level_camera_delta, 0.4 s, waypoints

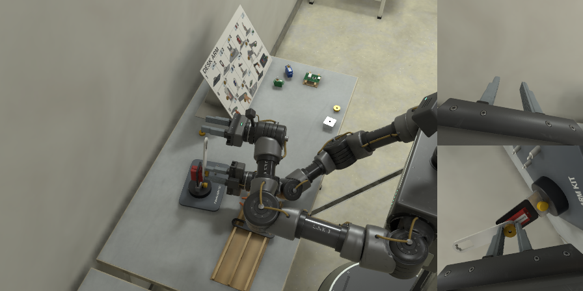R -87 1539 1101, -97 -3 25, -13 90 -42, 24. L -79 1277 1100, -97 -4 24, 23 25 94, 44. Base. Camera 1657, -3 78 62, 100 3 0

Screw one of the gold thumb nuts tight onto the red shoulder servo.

R499500499490500503476 L500500500 B500500500
